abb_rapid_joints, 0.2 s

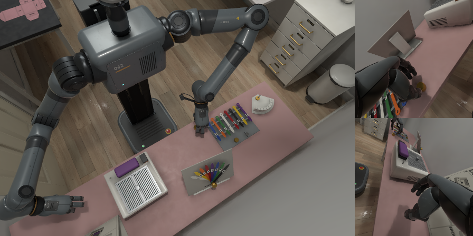R joints -10 41 33 105 80 -99 -63, 391 -496 115, 1 0 -100, 56 83 1, 52, tips 17 12 124, 27 81 125, 6 81 125, -13 40 66. L joints 75 83 -107 137 -158 42 -97, 374 165 51, 0 0 -100, -93 37 0, 37, tips 17 -22 123, 26 -76 124, 6 -75 124, -13 -40 66. Torso joints 686. Base. Camera 612 -144 1043, -31 23 -92, 54 84 3
T_ROB_R: MoveAbsJ [-10.2,41.5,33.4,105.1,80.5,-99.1,-62.5], vmax, fine, tool0;
T_ROB_R: g_MoveTo 52.0;
T_ROB_R: Set_thumb [17.2,12.5,123.7];
T_ROB_R: Set_index [26.6,80.9,124.8];
T_ROB_R: Set_middle [5.6,81.0,124.5];
T_ROB_R: Set_ring [-13.1,40.2,66.4];
T_ROB_L: MoveAbsJ [74.7,82.8,-107.1,136.8,-157.9,42.4,-97.4], vmax, fine, tool0;
T_ROB_L: g_MoveTo 37.2;
T_ROB_L: Set_thumb [16.9,-21.7,122.7];
T_ROB_L: Set_index [26.2,-75.6,124.1];
T_ROB_L: Set_middle [5.6,-75.0,124.0];
T_ROB_L: Set_ring [-13.1,-40.4,65.9];
Set_torso [686.4];
Set_base [0.0,0.0,0.0];

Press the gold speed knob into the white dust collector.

T_ROB_R: Set_thumb [17.5,12.2,123.7];
T_ROB_R: Set_index [26.3,80.9,124.8];
T_ROB_R: Set_middle [5.6,80.9,124.5];
T_ROB_R: Set_ring [-13.2,40.2,66.5];
T_ROB_L: MoveAbsJ [73.9,81.9,-107.0,136.1,-158.5,42.9,-96.9], vmax, fine, tool0;
T_ROB_L: g_MoveTo 45.1;
T_ROB_L: Set_thumb [16.9,-15.7,123.7];
T_ROB_L: Set_index [26.3,-78.0,124.3];
T_ROB_L: Set_middle [5.6,-77.4,124.2];
T_ROB_L: Set_ring [-13.1,-40.3,66.7];
